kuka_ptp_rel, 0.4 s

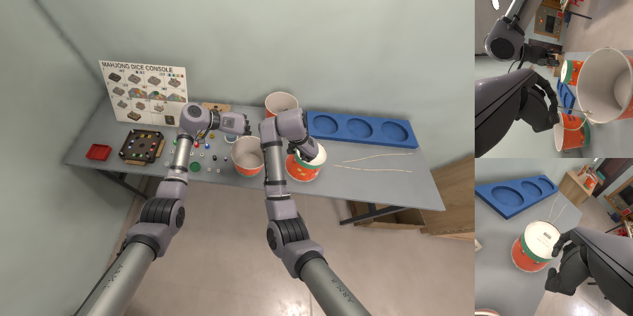R joints 37 -15 74 -44 -111 84, 568 -236 983, 0 13 -99, -2 -99 -13, 11, tips 15 28 109, 23 65 110, 5 43 74, -11 40 65, -27 38 60. L joints 46 -5 45 -119 78 51, 661 -32 1020, 52 -47 -71, 43 87 -25, 0, tips 15 -41 109, 21 -49 109, 5 -45 63, -12 -43 56, -28 -40 51. Torso joints 502. Base. Head 0 62. Camera 224 0 1596, 47 0 -88, 0 -100 0

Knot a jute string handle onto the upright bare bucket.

R: PTP_REL {A1 0.04, A2 0.02, A3 -0.05, A4 0.02, A5 0.01, A6 0.01}
L: PTP_REL {A1 0.06, A2 -0.01, A3 -0.08, A4 0.01, A5 -0.03, A6 -0.03}
SET_base({forward 1.0, left -7.5, turn_left -4.85})
